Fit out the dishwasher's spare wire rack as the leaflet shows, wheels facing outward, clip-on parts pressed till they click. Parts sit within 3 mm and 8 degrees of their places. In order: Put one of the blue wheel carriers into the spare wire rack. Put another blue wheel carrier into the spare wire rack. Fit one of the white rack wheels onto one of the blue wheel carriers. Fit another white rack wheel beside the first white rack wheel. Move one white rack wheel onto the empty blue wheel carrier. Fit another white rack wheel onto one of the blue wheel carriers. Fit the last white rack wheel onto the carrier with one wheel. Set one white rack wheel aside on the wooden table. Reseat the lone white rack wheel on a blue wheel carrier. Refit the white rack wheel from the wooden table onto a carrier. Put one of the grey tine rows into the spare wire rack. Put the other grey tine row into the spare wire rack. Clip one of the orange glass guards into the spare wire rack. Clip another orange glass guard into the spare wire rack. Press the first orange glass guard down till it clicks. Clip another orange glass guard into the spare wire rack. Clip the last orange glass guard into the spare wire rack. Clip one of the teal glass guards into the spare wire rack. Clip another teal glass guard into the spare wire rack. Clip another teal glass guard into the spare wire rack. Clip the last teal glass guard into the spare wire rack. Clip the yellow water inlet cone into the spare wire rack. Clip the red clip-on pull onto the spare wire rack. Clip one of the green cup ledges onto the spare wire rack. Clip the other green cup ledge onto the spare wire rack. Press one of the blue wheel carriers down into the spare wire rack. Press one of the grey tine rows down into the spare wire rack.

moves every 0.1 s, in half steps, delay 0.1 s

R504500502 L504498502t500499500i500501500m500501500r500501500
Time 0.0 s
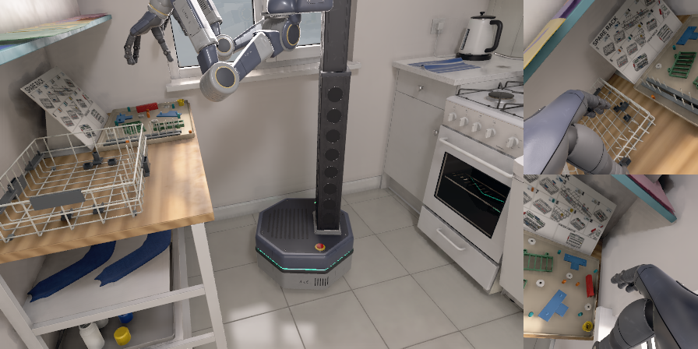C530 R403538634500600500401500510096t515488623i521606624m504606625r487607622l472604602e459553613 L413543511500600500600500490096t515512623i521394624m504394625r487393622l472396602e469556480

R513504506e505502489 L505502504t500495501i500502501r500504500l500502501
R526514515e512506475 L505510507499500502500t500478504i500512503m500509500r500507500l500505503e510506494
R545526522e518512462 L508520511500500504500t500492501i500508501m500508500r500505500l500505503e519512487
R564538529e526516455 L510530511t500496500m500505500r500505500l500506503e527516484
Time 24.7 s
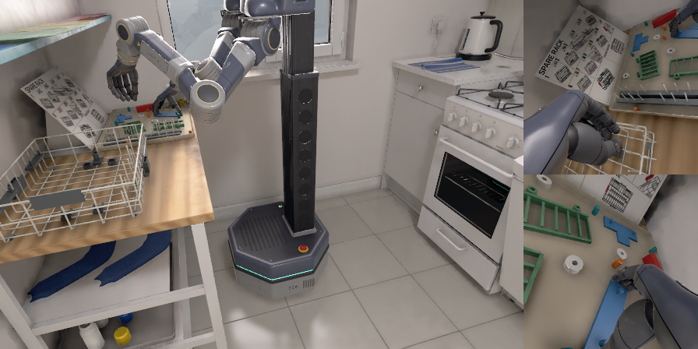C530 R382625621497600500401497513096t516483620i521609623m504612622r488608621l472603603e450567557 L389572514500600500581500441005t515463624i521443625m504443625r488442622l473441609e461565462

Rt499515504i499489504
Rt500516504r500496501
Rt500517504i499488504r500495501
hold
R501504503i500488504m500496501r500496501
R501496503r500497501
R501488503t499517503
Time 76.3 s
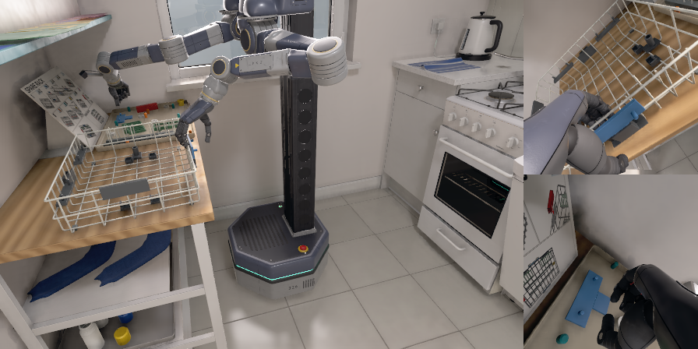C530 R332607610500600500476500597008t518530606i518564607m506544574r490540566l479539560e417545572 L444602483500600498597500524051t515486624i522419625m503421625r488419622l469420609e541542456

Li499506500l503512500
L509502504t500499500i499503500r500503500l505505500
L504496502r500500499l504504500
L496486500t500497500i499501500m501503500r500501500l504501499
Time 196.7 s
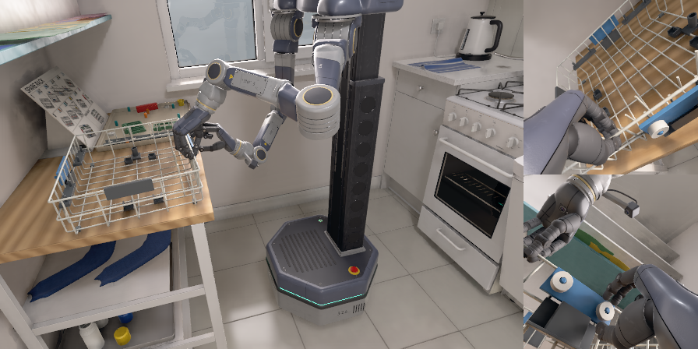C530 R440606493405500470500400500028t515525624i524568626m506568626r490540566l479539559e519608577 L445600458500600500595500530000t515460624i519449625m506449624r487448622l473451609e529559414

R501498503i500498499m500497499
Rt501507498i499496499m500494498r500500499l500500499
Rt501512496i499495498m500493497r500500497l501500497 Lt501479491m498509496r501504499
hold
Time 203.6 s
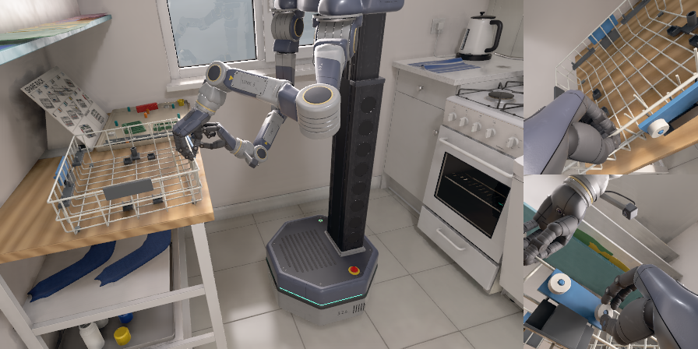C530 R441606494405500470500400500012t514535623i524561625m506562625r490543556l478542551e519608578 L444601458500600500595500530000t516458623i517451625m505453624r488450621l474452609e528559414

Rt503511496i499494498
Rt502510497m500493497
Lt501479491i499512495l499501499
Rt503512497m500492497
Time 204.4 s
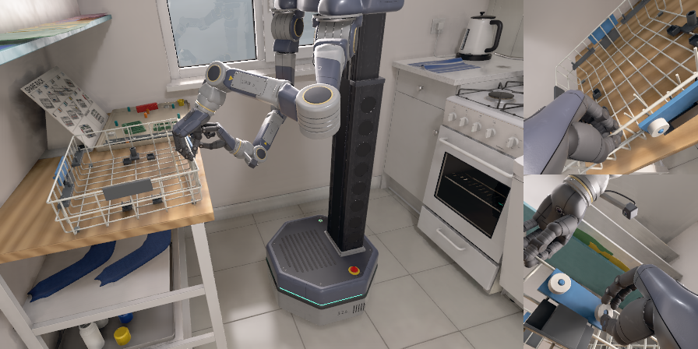C530 R440606494405500470500400500012t514535623i524562625m506563625r490543556l478542551e519608577 L444601458500600500595500530000t516457623i522450625m505453624r488450621l473451609e528559414

R490500497
R490500497 Li499516493r500504498
Lt501481491i501518492
hold
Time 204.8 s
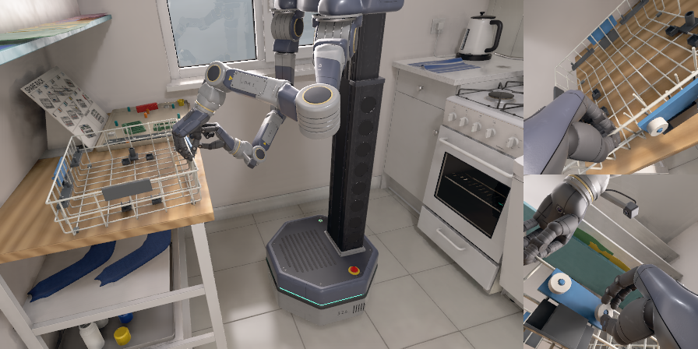C530 R439606494405500470500400500012t513535623i524562625m507563625r490543556l478542551e519608577 L444601458500600500596500530000t516456623i518449625m505452624r488449622l473450609e528559414

Rt503510497 Li500517493
Rm499492497 Li498515493
hold
R499500502 Lt500481492i499517492
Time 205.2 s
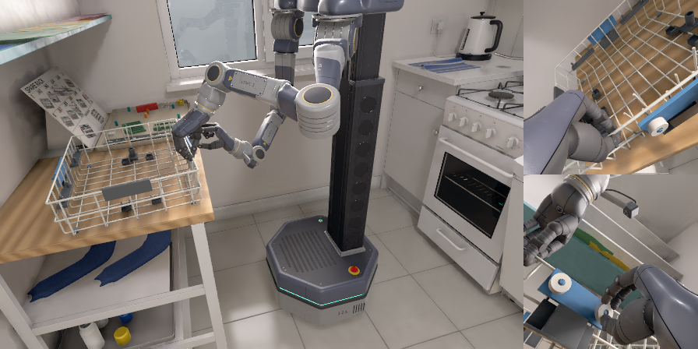C530 R439606494405500470500400500012t513535623i524562625m506563625r490543556l478542551e519608577 L444601458500600500595500530000t516456623i521449626m505452624r487450621l473450609e528559414

R505500504t503507498i499496499m500494498 Li498515493
R509500504t501503499i500498499m500498499
R511500505t499499500i500501500m500501500 Lt500481491i496512495
R511500505t499498500i500502500m500503500 Lt500480491i493509496
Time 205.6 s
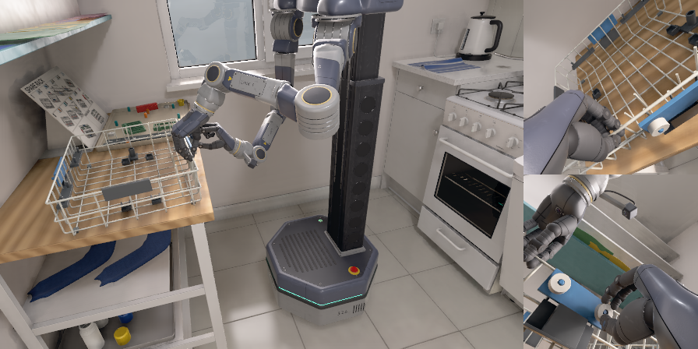C530 R440606494405500470500400500013t514535623i524562625m506563625r490543556l478542551e519608577 L444601458500600500595500530000t516457623i527451625m505453624r487451621l474451609e528559414

R511498505t499496500i500503500m500504500 Li494510496
R514498507t500495500i500504500m500504500 Li496514494
R518498509t501492501i500506500m500506500r500499502l500498504 Li498516493
Rt501492501r500498506l500499503
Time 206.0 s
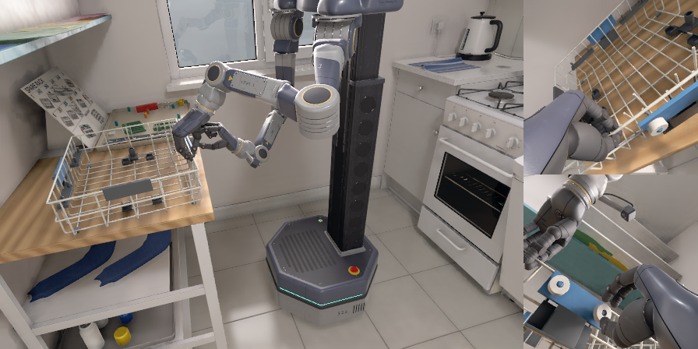C530 R442606495405500470500400500021t513530623i524566625m506568625r490543556l478542551e520608579 L444601458500600500595500530000t516456623i523449626m505453624r487450621l473451609e528559414

R505496503t501494501r500499504l501498506
Ri500502501l500499503 Li500518492
Rr500500502l500500503
R503498504t501499500l500500502
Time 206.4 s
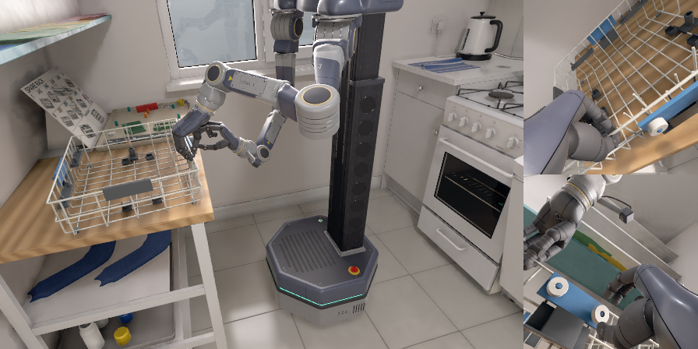C530 R443606495405500470500400500033t514523624i524571626m506571625r490541562l478540557e521608579 L444601458500600500596500530000t516457623i520449626m505453624r487450621l473451609e528559414

Rr500500502
R505498504t501504501i499493500m501495500r500499504l501499502
R506500505500496500500
R506500505500494500500t500505500i500493500m500495500
Rt500506500i500493500m500495500
Rt500506500i500493500m500495500
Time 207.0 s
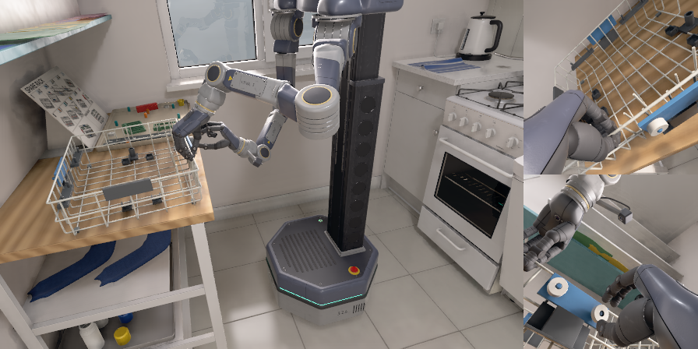C530 R444606495405501468500400499023t515527625i524565626m507566625r490540566l479539559e522608581 L444601458500600500595500530000t516457623i520449626m505453624r487450621l473451609e528559414

Rt500505500i500493500m500495500 Lt500481491l500501500
Rt500506500m500495500
Rt500506500m500495500
Rt500504499i500498499m500498499
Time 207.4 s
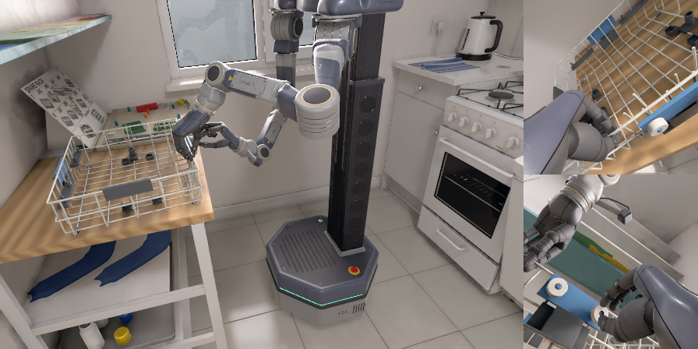C530 R444606495406501467500400499010t515534625i524557626m506560626r490540566l479539559e522608581 L444601458500600500595500530000t516457623i520449626m505453624r487450621l473451609e528559414

Rt500509497i499495498m500495498r500500498l500501499
Rt500501500i500500499m500498500r499500500l500500501
Rl500500501
Ri500503501r500500501
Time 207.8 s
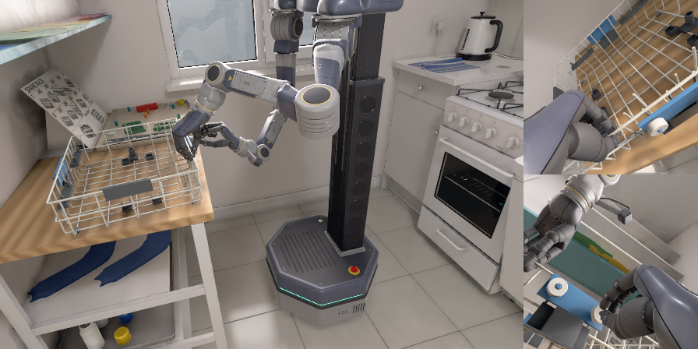C530 R444606495406500467500400499000t515541623i523553625m506555624r490540565l479539559e522608581 L444601458500600500595500530000t516457623i520449626m505453624r487450621l473451609e528559414

Lr501503499l499501500
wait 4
R505498503
hold
hold
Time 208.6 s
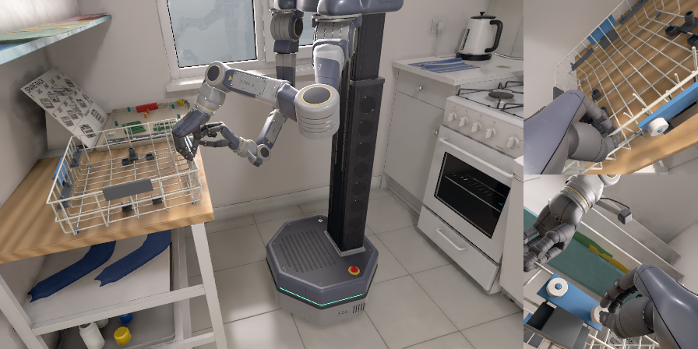C530 R444606495405500467500400499002t515538625i523556626m506556625r490540566l479539560e522608581 L444601458500600500595500530000t516457623i520449626m505453624r488450622l473451609e528559414

hold
R499496502
R497496501
R496498500 Lt499481491l499502499
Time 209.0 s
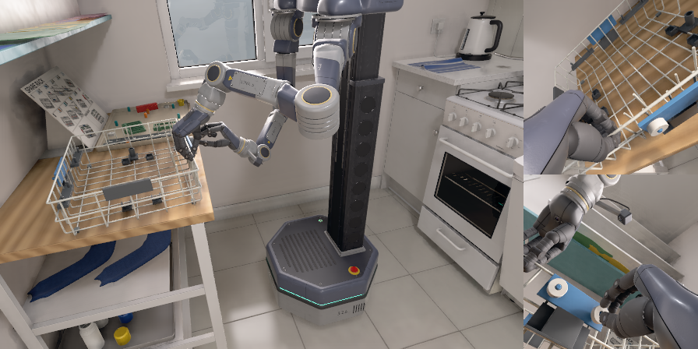C530 R444606495406500467500400499002t515538625i523556626m506556625r490540566l479539560e522608581 L444601458500600500595500530000t516457623i520449626m505453624r488450622l473451609e528559414

R496498500
R496498500
R497498501
R497498501
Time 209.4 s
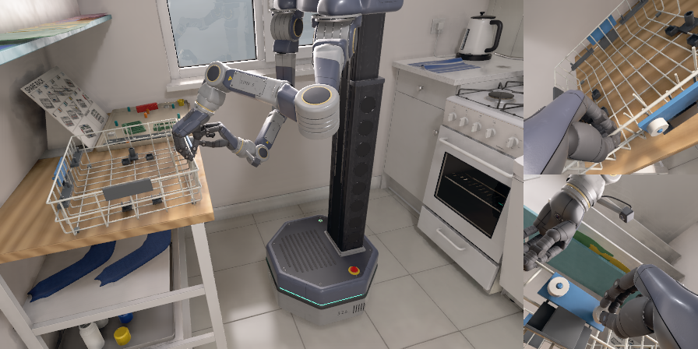C530 R442606495406500467500400499002t515538625i523556626m506556625r490540566l479539560e521608580 L444601458500600500596500530000t515457623i520450625m505453624r488451621l473451609e528559414

R496498500
R496498500
hold
R501498503
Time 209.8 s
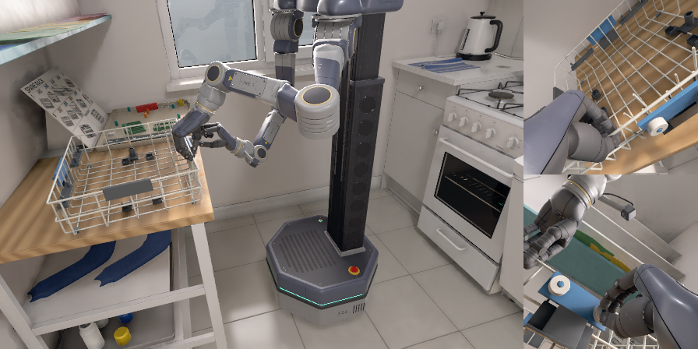C530 R441606494406500467500400499002t515538625i523556626m506556625r490540566l479539560e520608579 L444601458500600500596500530000t515457623i520450625m505453624r488451621l473451609e528559414

hold
hold
R502498501
R500498500
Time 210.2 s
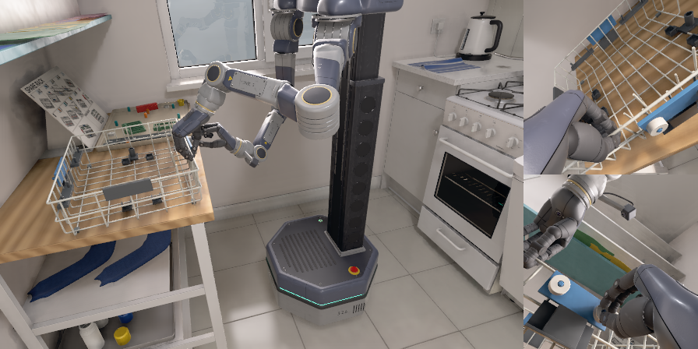C530 R441606494406501467500400499002t515538625i523556626m506556625r490540566l479539560e520608579 L444601458500600500596500530000t515457623i520450625m505453624r488451621l473451609e528559414

R497496501
R497496501
hold
hold
R495498502t500499500
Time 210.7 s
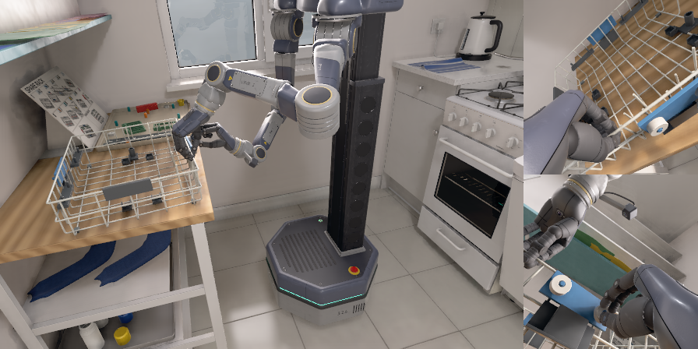C530 R440606494406501467500400499002t515538625i523556626m506556625r490540566l479539560e520608578 L444601458500600500596500530000t515457623i520450625m505453624r488451621l473451609e528559414

R493498501
R489498499i501499500
hold
R489498499t500499500
Lt498482492r500502499
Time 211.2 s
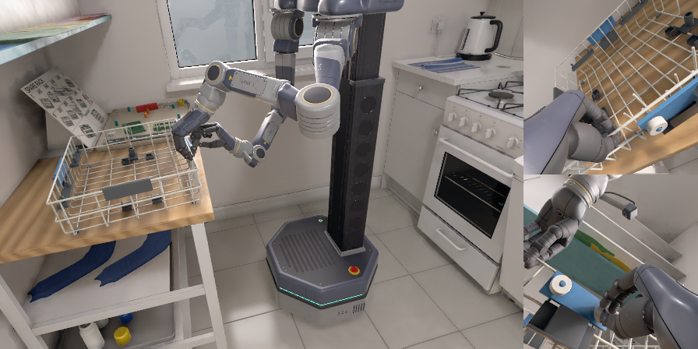C530 R440606494406500467500400499002t515538624i524556626m506556625r490540566l479539560e520608578 L444601458500600500596500529000t515457623i520449626m505453624r488450621l473451609e528559414

hold
hold
R497498501
R503498504i499500499
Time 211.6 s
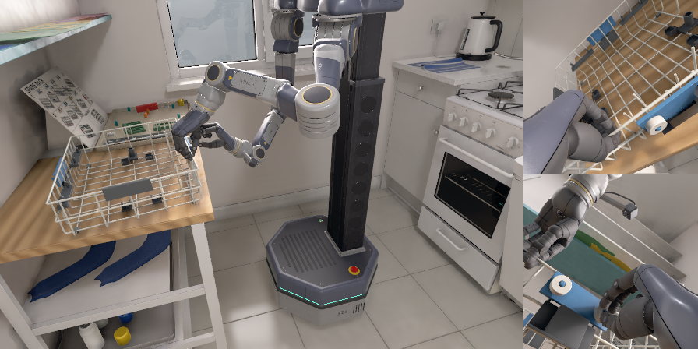C530 R440606494406500467500400499002t515538624i524555626m506556625r490540566l479539560e519608578 L444601458500600500596500530000t515457623i520449626m505453624r487450622l473451609e528559414

R509498504t500499500
R513498506t500494500i500505500m500504500
R514498507t500491500i500509501m500509500
Rt500496500i500505501m500505500
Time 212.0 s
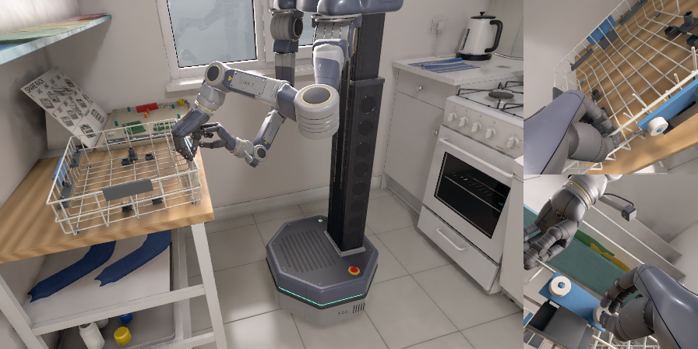C530 R441606494406501467500400499008t515535624i524558625m506558625r490540566l479539560e520608579 L444601458500600500596500530000t515457623i520450625m505453624r487451621l473451609e528559414

Rt500491500i500510500m500510500
Rt500491500i500510500m500510500
Rt500491500
hold
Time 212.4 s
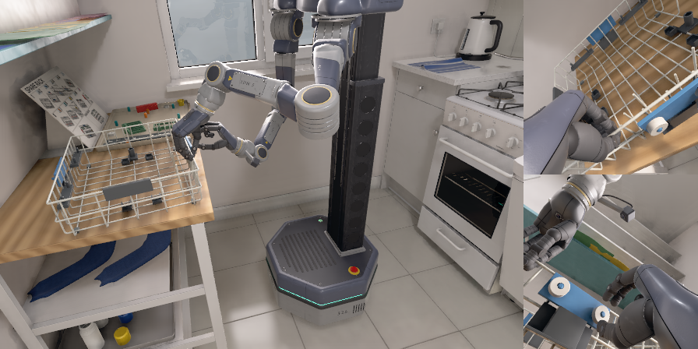C530 R442606494406501467500400499030t515524624i524570625m507570625r490540566l479539560e521608579 L444601458500600500596500530000t515457623i520450625m505453624r487451621l473451609e528559414

hold
hold
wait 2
R497498501
R489500499
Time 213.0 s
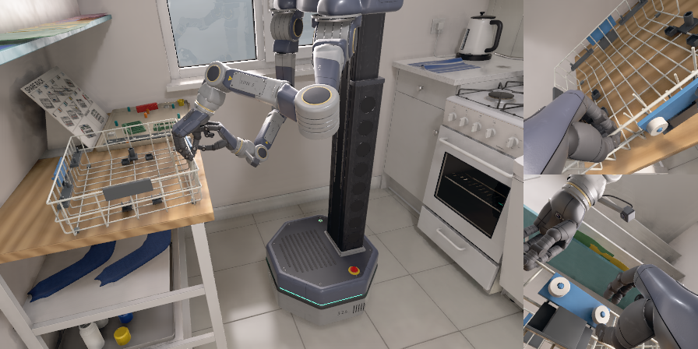C530 R442606494406501467500400499036t515521624i524572626m507572625r490540566l479539560e521608579 L444601458500600500596500530000t515457623i520450625m505453624r487451621l473451609e528559414

R483500498
R485500499
R493500501
hold
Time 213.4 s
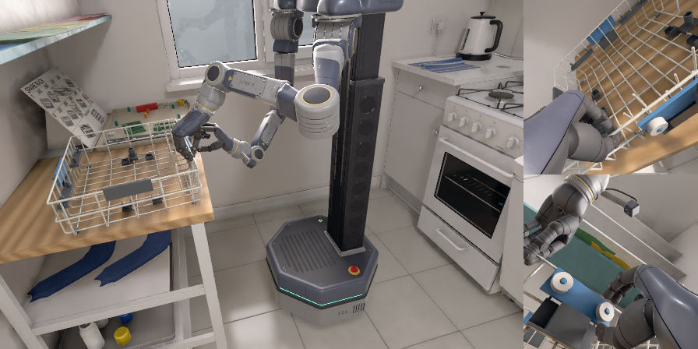C530 R438606493406500467500400499036t515521624i524572626m507572625r490540566l479539560e519608577 L444601458500600500596500530000t515457623i520450625m505453624r487451621l473451609e528559414

hold
Rt500504500i500495500m500496500
Rt500511500m500490500
Ri500494500m500495500
Rt500504500i500494500m500495500
